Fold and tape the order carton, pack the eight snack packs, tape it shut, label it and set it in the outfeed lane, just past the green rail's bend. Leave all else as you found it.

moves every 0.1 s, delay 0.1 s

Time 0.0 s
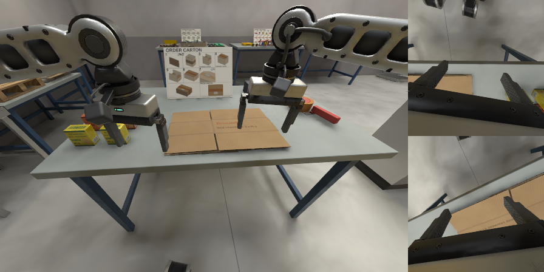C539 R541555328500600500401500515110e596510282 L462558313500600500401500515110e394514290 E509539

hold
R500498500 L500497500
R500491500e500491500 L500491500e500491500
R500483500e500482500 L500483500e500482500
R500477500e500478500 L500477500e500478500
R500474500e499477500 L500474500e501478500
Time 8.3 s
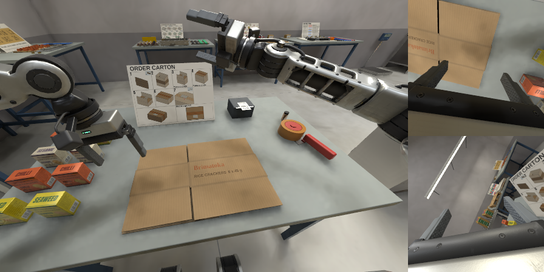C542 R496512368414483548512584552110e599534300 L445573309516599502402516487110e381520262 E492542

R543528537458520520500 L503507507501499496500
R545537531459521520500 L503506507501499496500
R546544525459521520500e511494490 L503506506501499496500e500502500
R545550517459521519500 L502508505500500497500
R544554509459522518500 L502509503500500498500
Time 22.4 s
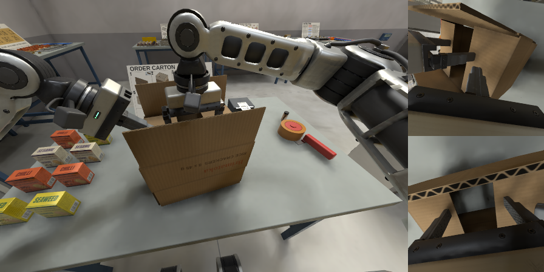C542 R495560319500600501404500471109e565520313 L468551316568571520432571480000e387553265 E492542

L483465528500520512500
L490467529500528513500e532453541
Re502502500 L495471530502531513500e533442534
L495475530504531513500e537439527
L496482529508533513500e539443519
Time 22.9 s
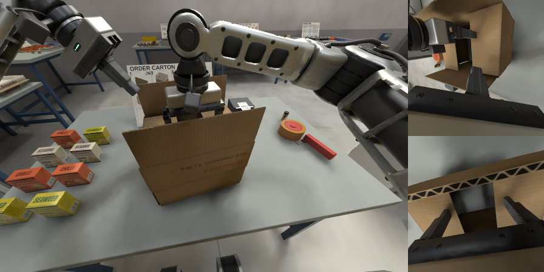C542 R495560319500600501404500471109e565520313 L460533331554584496417554511000e400530284 E492542

L498491529514536513500e538450512
L499499529518538512500e534460506
L499504529521539511500e528473504
L499508528521537510500e520487503
L500512525520534510500
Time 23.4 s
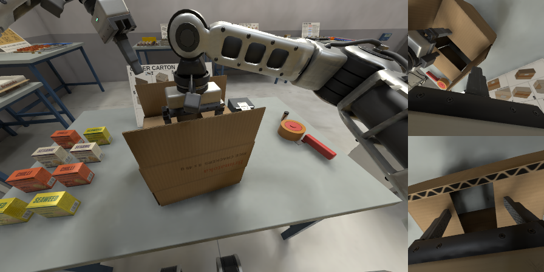C542 R495560319500600501404500471109e565520313 L458528346528596492437525573000e419506290 E492542

L502519515516527508500
L504529497509516504500
L506530482503506501500
L511517471498501499500
L512511469495500499500
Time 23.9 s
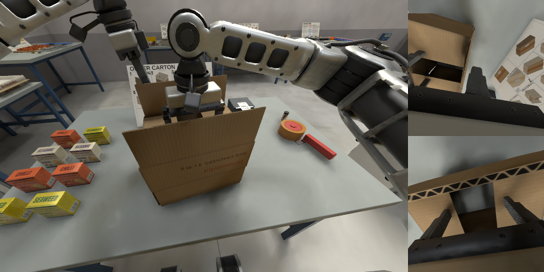C542 R495560319500600501404500471110e565520313 L459538350517599505470500596000e414510289 E492542

L508520472494500498500e485510495
L504532478493500498500e485515495
R500502502 L501539483492500498500
R500493502e501494499 L502540485493500498500
R502474501501500501500e503475495 L503536483
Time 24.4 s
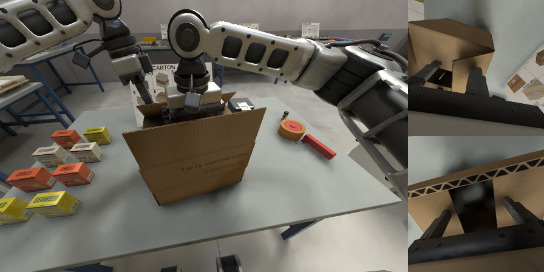C542 R495560319500600500404500471110e565520313 L463550336520598496471510595000e406517287 E492542

R503458500502499501500e505460490 L503528485
R504451499503500501500e503460488 L502515491
R505454494503500501500e505462486 L500508497498500501500
R507460485504500501500e509467485 L499508499
R509468474506500502500
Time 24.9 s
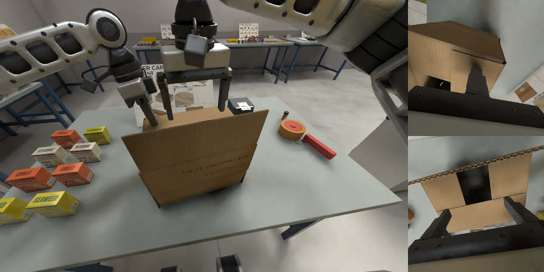C542 R497540318499600504404500471110e567502308 L465559330521598493471513595000e402521285 E492542

R511478465507500502500
R512491461508500502500
R512506462508500502500
R509513471507500502500
R504509487
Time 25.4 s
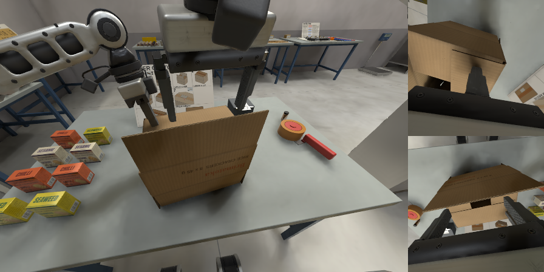C542 R503531299495598519404500471110e575493301 L465559330521598493471513595000e403522285 E492542

hold
hold
R500500500
R500501500
R500509503500498500500
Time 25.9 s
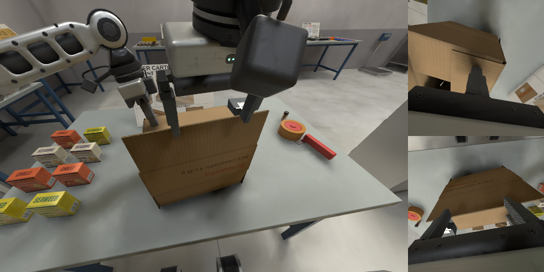C542 R504533296494597522404500471110e576493301 L465559330521598493471513595000e403521285 E492542

R501518507500496500500
R498517515498497500500
R493511523496499499500e497509506
R490510526495500498500
R490514526495500498500
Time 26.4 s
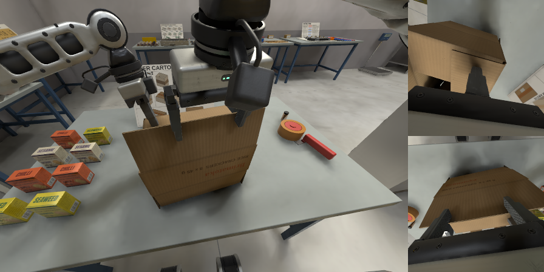C542 R503539302494598518405500467110e576498303 L465559330521598493471513595000e402521285 E492542

R492519524494500498500
R493523522494501498500
R493526519495501498500
R494529517495500498500
R495531515494500498500
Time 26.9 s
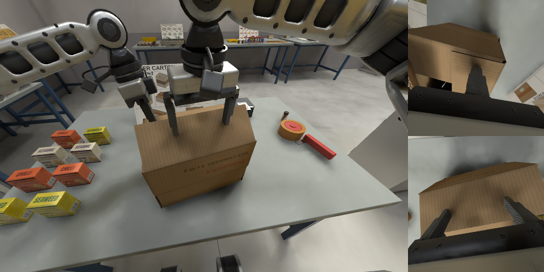C542 R499549313497600507406500467110e572505308 L465559330521598494471512595000e402522285 E492542

R495530513495500498500
R497520509497500499500
hold
hold
R499503502 L503504487498497500530
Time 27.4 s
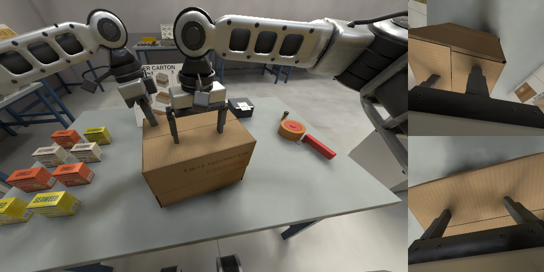C542 R497559318500600499406500467110e568511311 L465559330521598494471512595000e403522285 E492542

L506501476498495500540
L507501475498496500540
L505502480498498500540
L504504484500500501500
L502506490503500502500
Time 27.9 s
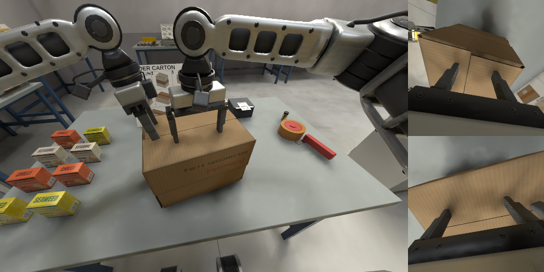C542 R497559319500600500406500467110e568511311 L468558321521598495467512594080e399521283 E492542

L502508492505500503500
R500501501500501500465 L502509496507500503500
R504486503 L501508498504500502500
R509470506500502501464e507484494
R512462516500512505500
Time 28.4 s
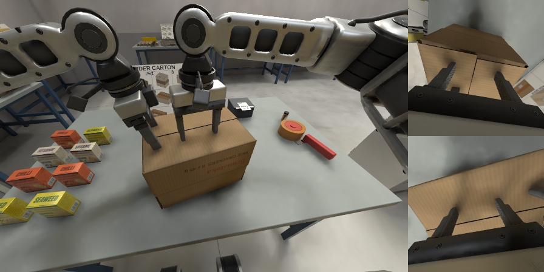C542 R498557319500600500406500467075e569510310 L469559318517598507467498594081e397520281 E492542

R514465527498523508500
R516474537496533511500
R519483543496540512500 L501507500
R526492545495543512500 L506507502499497500500
R532497545494543511500e524505492 L513507504499494500500
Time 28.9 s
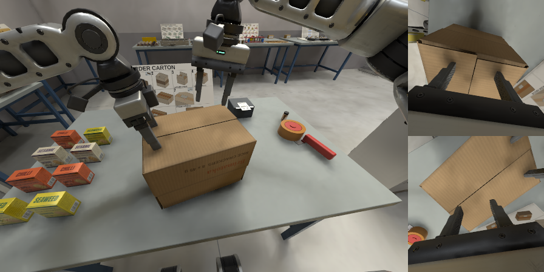C542 R506541334484599499402484515056e578507307 L469559318517598507467499594081e397520281 E492542

R538503544493543509500 L517506506499493500500
R542507541493543508500 L517506506499493500500e513496509
R546514537493541507500 L516506506500493500500
R549518533493539506500 L516506506500493500500
R551523527493537504500 L517506506500493500500
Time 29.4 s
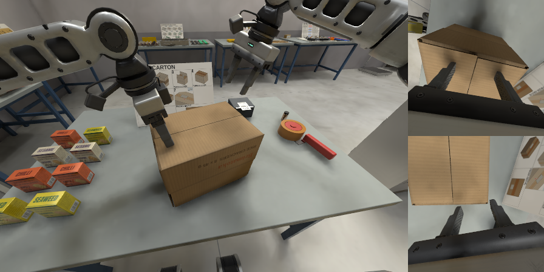C542 R525542355470595505441477578056e591511302 L475559319516599507458500591081e403518285 E492542

R553526522493536503500e522510488 L517506506500493500500
R553529518493534503500e521509487 L517506506500493500500
R553530515494533502500 L517506507500493500500
R554531511494532501500 L517506507500493500500
R554531508494530501500 L516506506500493500500
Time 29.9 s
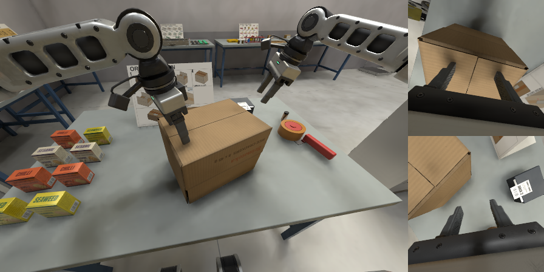C542 R556557368470594515513488599056e603518296 L484559322514599509447500585081e411517289 E492542

R555532504495529501500 L510506505
R554533500495529500500
R554532498495529499500
R555532497495528499500e511506488
R555531492496527499500
